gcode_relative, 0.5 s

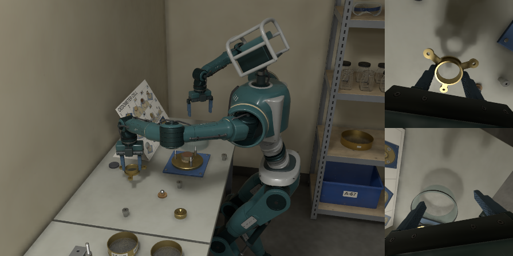R 369 -235 140, 0 0 -100, -75 -66 0, 110. L 516 297 89, -1 0 -100, -95 -32 1, 59. Base. Camera -175 1576 989, 28 -85 -45, -95 -30 -1

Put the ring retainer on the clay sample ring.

T2 G91 G1 X-57.8 Y-76.7 Z30.1 A-0.1 B-0.2 C6.0 S48.7
